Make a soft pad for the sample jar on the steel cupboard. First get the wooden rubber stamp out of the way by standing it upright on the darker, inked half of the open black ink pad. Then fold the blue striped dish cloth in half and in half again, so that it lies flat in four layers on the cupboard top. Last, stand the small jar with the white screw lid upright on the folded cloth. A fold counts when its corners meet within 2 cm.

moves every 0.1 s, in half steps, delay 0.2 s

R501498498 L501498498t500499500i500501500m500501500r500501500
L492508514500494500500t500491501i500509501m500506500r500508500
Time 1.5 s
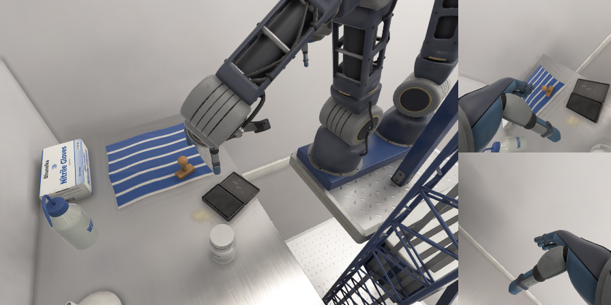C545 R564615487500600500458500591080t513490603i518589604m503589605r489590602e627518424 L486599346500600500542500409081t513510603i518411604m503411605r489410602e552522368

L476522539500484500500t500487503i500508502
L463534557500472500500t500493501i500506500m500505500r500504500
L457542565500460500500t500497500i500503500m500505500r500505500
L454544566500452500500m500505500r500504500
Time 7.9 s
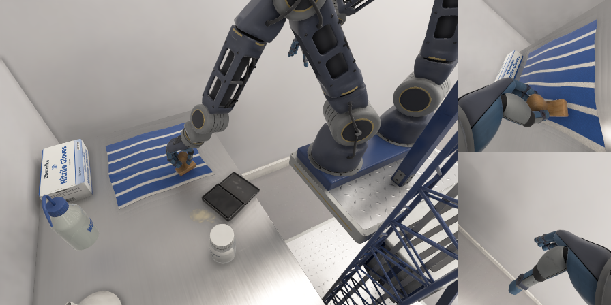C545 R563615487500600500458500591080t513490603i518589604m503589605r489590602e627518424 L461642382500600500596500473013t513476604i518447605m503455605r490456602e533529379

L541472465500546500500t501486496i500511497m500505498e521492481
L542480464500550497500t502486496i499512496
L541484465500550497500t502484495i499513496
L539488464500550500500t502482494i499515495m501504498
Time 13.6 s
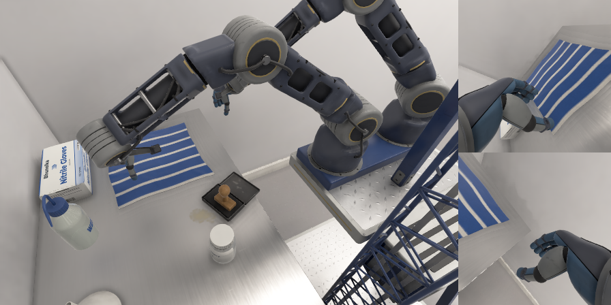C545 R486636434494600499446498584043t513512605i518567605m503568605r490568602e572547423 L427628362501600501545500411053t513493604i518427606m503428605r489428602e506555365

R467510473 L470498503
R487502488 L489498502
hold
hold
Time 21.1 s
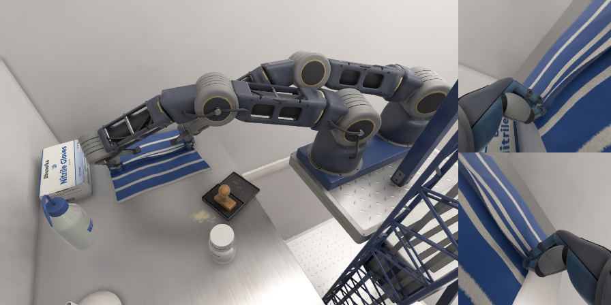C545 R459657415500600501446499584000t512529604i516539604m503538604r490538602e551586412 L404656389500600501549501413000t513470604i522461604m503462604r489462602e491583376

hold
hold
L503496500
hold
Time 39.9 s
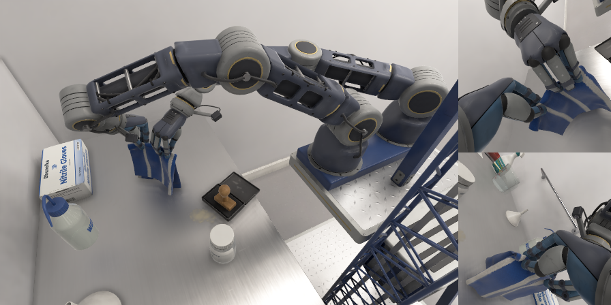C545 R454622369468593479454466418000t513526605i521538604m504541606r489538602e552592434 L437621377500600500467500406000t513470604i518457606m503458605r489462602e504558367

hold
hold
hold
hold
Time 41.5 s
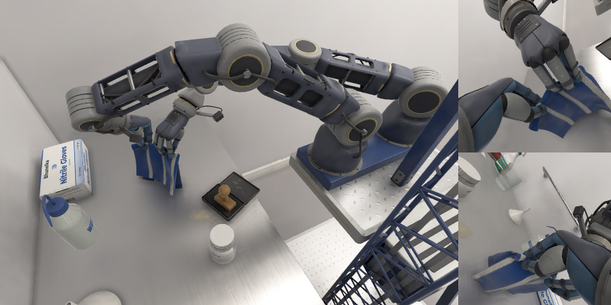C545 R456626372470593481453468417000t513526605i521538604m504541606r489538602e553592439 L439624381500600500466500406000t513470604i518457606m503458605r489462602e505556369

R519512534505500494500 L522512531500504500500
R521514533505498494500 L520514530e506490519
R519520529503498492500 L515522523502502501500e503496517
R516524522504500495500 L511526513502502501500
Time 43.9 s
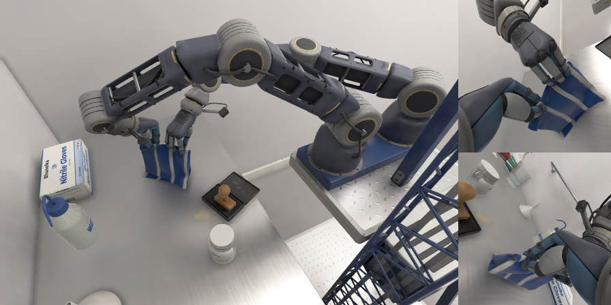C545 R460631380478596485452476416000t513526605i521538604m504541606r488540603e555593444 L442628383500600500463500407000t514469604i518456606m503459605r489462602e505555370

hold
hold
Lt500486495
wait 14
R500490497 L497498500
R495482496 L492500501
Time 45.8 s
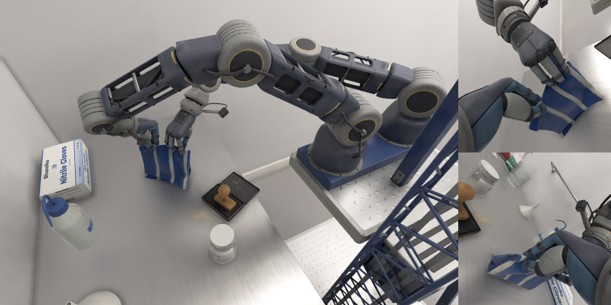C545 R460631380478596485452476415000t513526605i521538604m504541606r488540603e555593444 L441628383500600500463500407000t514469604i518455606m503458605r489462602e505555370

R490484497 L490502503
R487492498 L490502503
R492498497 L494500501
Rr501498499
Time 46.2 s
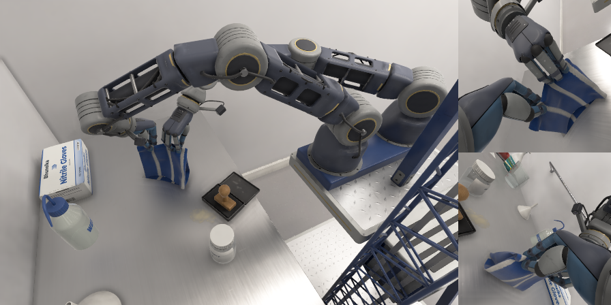C545 R458629380478596485452476416000t513526605i521538604m504541606r489538602e553593440 L439629384500600500463500407000t514469604i518456606m503458605r489462602e503558371

hold
L503498500
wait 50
R508502503 L507496500
R510508507 L512496504
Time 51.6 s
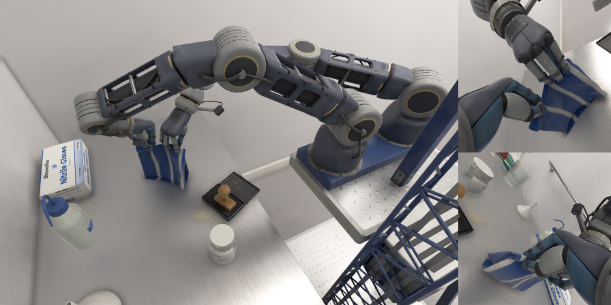C545 R457629380478596485452476416000t513526605i521538604m504541606r489538602e553594440 L439629384500600500462500407000t514469604i518456606m503458605r489462602e503558371

R511512508 L510500503
R512514507 L507506498
R507514500 L504508495
R504514495 L504510495
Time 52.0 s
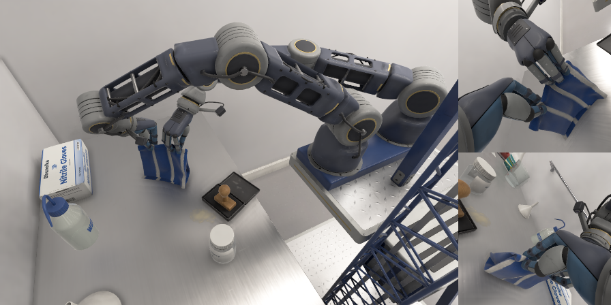C545 R459631381478596485452476416000t513526605i521538604m504541606r489538602e554594442 L440629385500600500462500407000t514469604i518456606m503458605r489462602e504557371

R503514492 L502512497
R504516495 L502512501
R504510498 L502508501
hold
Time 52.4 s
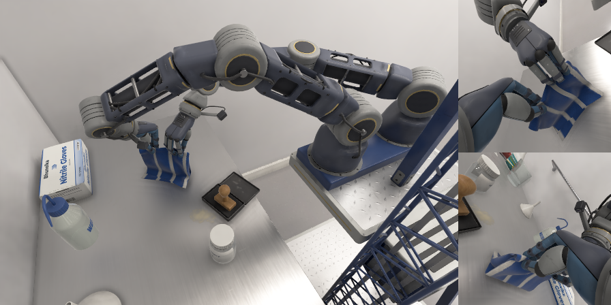C545 R459634381478596485452476416000t513526605i521538604m504541606r489539602e554595443 L440632384500600500462500407000t514469604i518456606m503458605r489462602e503558370

hold
hold
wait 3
R510478507501502498500 L512482514500502500500
R518456513502502497500 L523466532
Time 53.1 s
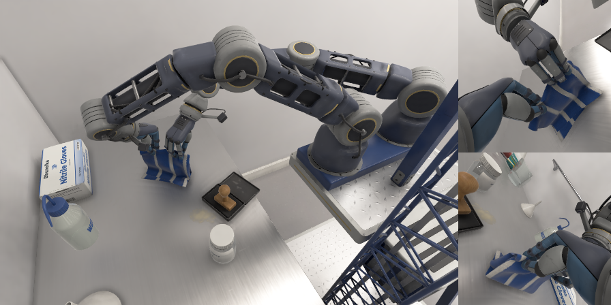C545 R459636381478596485452476416000t513526605i521538604m504541606r489539602e554596443 L440633384500600500462500407000t514469604i518456606m503458605r489462602e503558370

R523448517502502497500 L529458541499502502500
R524450518504504495500 L530462544500504500500
R525460531504504495500 L530466547
R526470539504502495500 L529472549500502500500
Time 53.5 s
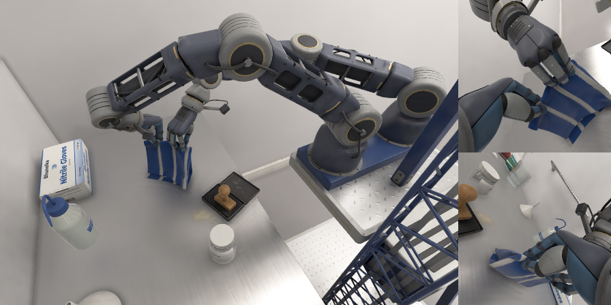C545 R462629383479597486451478416000t513526605i521538604m504541606r490537601e556590446 L444628390500600500461500408000t514469604i518456606m503458605r489462602e507552373

R525478541502502494500e519486531 L529476549500502500500
R522486531e514494528 L524484538
R507506508501500498500e504504508 L510502510
R493522482e491514486 L495520484
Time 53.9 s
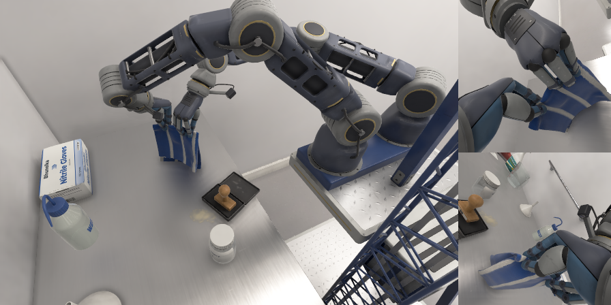C545 R468622392483598489448482417000t513526605i521538604m504541606r490537601e561584454 L450622402500600500459500409000t514469604i518456606m503458605r489462602e513544379

R485524467e480520470 L484522468
R481516461 L480516463
R480508460 L481512459
R481506461 L483508455
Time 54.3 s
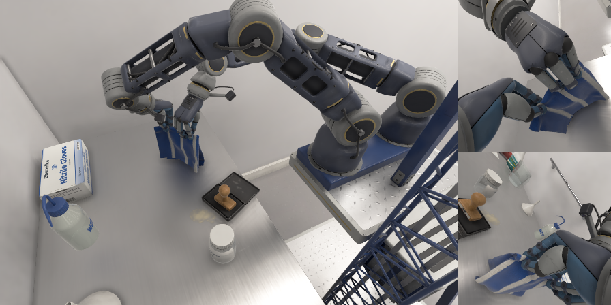C545 R466626388484598490448483416000t513526605i521538604m504541606r490537601e557587448 L448625398500600500459500409000t514469604i518456606m503458605r489462602e509549377

R482504464 L484508458
R484506468 L486508465
R495510486 L496510485
R508514503 L506512505
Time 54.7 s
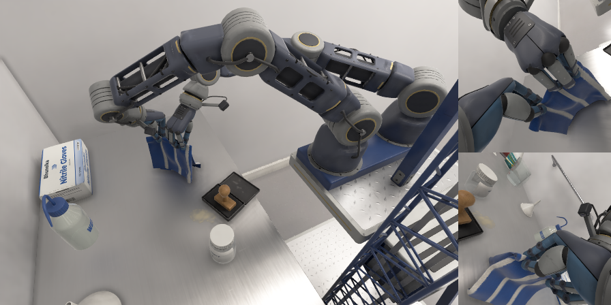C545 R461628380484598490448483416000t513526605i521538604m504541606r490537601e554590439 L444628390500600500459500409000t514469604i518456606m503458605r489462602e506554373

R512516514 L511516513
R512518514 L511516513
R509518514 L513516512
R509516512 L512514511
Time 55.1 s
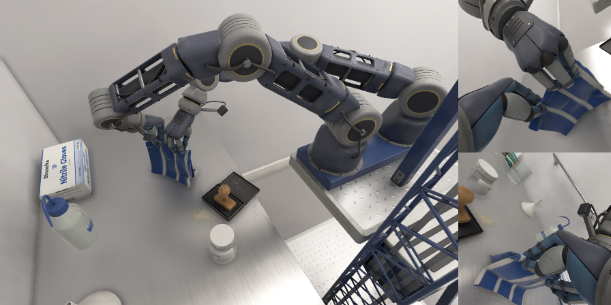C545 R461632381484598490448483416000t513526605i521538604m504541606r490537601e554591442 L444632390500600500459500409000t514469604i518456606m503458605r489462602e506554373

R507508508 L508508506
R503502502
hold
hold
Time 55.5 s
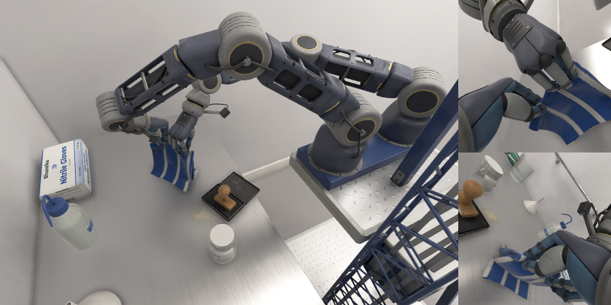C545 R462635383484598490448483416000t513526605i521538604m504541606r490537601e555592445 L446634392500600500459500409000t514469604i518456606m503458605r489462602e506553374

hold
L503498500
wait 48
R497506490501502498500 L499506492502502501500
R493514482502504497500 L493516485502504501500
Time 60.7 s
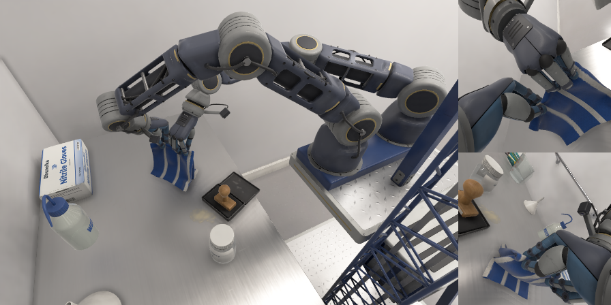C545 R462635383484598490448483416000t513526605i521538604m504541606r490537601e555592444 L446635392500600500459500409000t514469604i518456606m503458605r489462602e506553374

R493520485505504494500 L493520485500504500500
R496524492505504494500 L497522490500504500500
R498526493503504492500 L499524494500504500500
R500528493503504492500 L498524496500504500500
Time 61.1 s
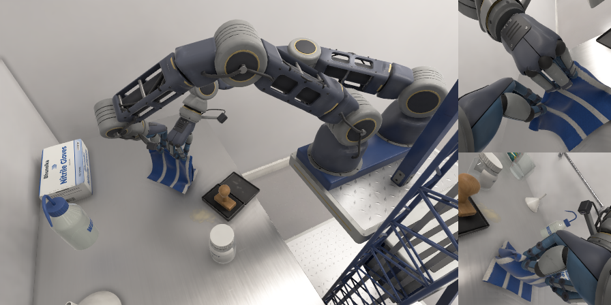C545 R461640381488599493445487418000t513526605i521538604m504541606r490537601e553593439 L444639390500600500457501410000t514469604i518456606m503458605r489462602e503558372

R501528496505504494500 L500526497
R501522496504502495500 L501524498500502500500
R501512498 L501514498
hold
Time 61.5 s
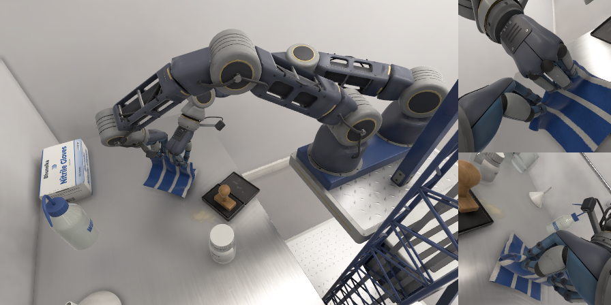C545 R460645380492600495443492419000t513526605i521538604m504541606r490537601e552595436 L444644389501600500455501411000t514469604i518456606m503458605r489462602e501561372

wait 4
L503496500
hold
L503496500
hold
hold
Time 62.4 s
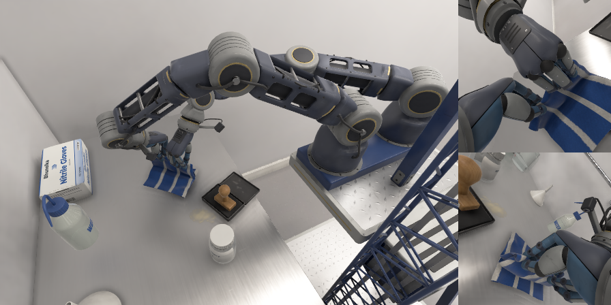C545 R460647380493600495442492419000t513526605i521538604m504541606r490537601e551596435 L444646389501600500455501411000t514469604i518456606m503458605r489462602e501562372

R506470502 L506470502
R508442506501500498500 L506444505
R507426508e506468499 L508430509500502500500
R507426508501502498500e506470499 L513426512
R513430519502502497500 L518430526500502500500
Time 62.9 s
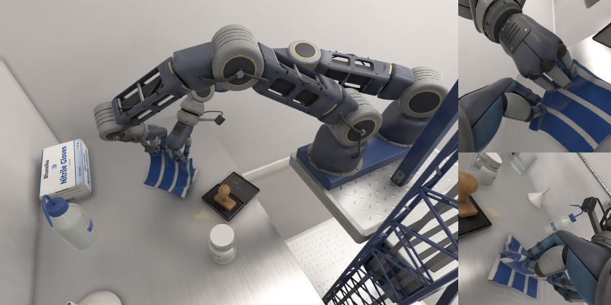C545 R461637381494600496442493419000t513526605i521538604m504541606r490537601e552591435 L444636390501600500454501411000t514469604i518456606m503458605r489462602e504557373

R522438534502502497500 L523440537
R530456550 L530458550500502500500
R538472560501502498500 L536474559
R538486563502502497500 L540486564
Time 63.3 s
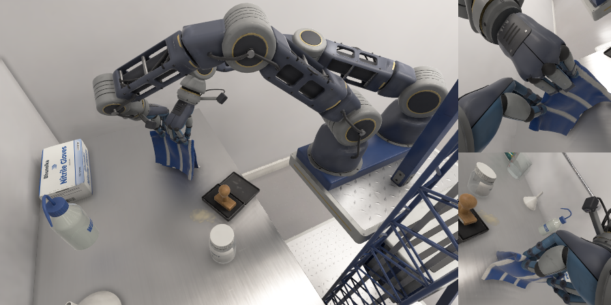C545 R464625387495600497441495419000t513526605i521538604m504541606r490537601e554585438 L448624397501600500453500412000t514469604i518456606m503458605r489462602e508550376

R538494563502500497500 L543490566502502501500
R539498566502500497500 L540492567
R539498566 L537492564
R536496559500502497500e532498554 L536492559
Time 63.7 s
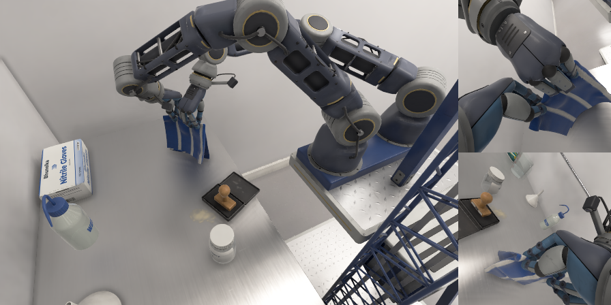C545 R473623403497600499440498420000t513526605i521538604m504541606r490537601e563579455 L457622413500600501452501412000t514469604i518456606m503458605r489462602e515542383

R532494554 L534492552500502500500
R528496543501500498500 L526494542
R521498533 L521498533
R509510512501500498500 L510508510
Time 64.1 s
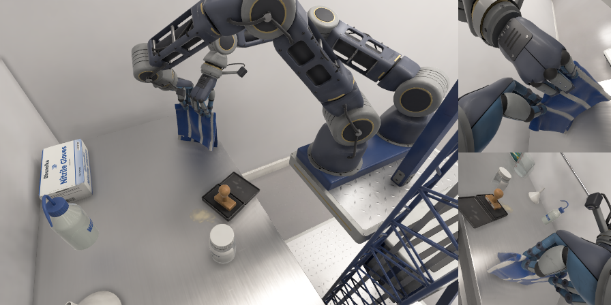C545 R479622414498600499439498420000t513526605i521538604m504541606r490537601e569578463 L463621424500600500451500413000t514469604i518456606m503458605r489462602e519539386

R497520490 L498518489
R489520474 L489520474
R485514469 L484516468
R483508465 L483512465e484514495
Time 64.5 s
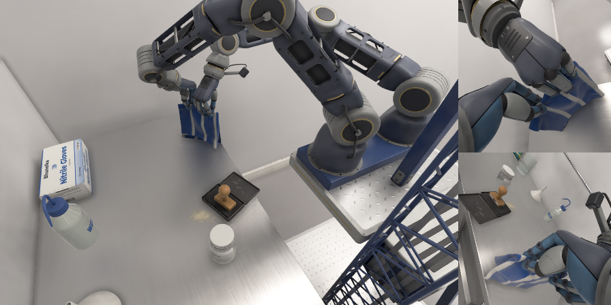C545 R479626414499600500439499420000t513526605i521538604m504540606r490537601e569579464 L463624424500600501451501413000t514469604i518456606m503458605r489462602e518539387

R483506465 L483508465
R483508465 L485508469
R486510472 L489508472
R497514490 L500514490
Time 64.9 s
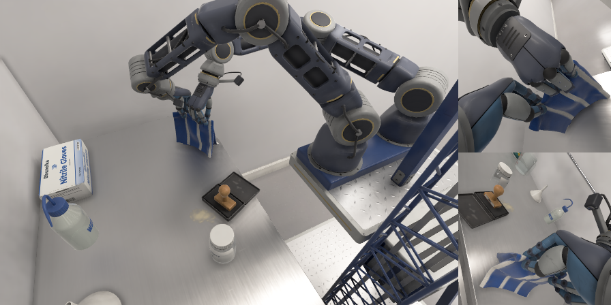C545 R475628407500600500440499420000t513526605i521538604m504540606r490537601e565581458 L459627417500600501451501413000t514469604i518456606m503458605r489462602e515542385

R510520510 L508522509
R517526520 L513526519
R519530521 L513528519
R513532517e509518522 L511530513
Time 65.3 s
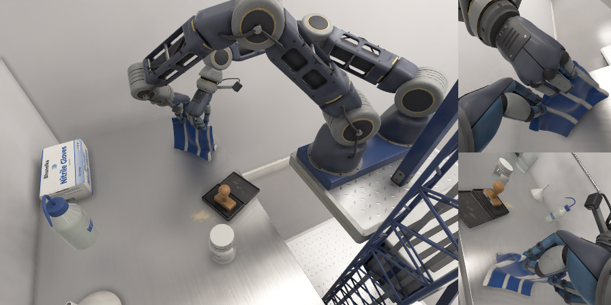C545 R476633408499600500440499420000t513526605i521538604m504540606r490537601e565582460 L460632418500600501451501413000t514469604i518456606m503458605r489462602e513544385

R508534509e504524515 L507534508
R505534504 L503536502
R503536500 L501536498
R500534497 L500534497
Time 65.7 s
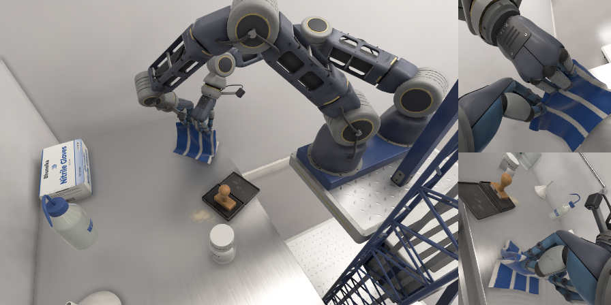C545 R478641411499600500439499420000t513526605i521538604m504540606r490537601e566586463 L461640420500600500451501413000t514469604i518456606m503458605r489462602e511546386

R500528497 L501530498
R501516498 L501516498
hold
hold
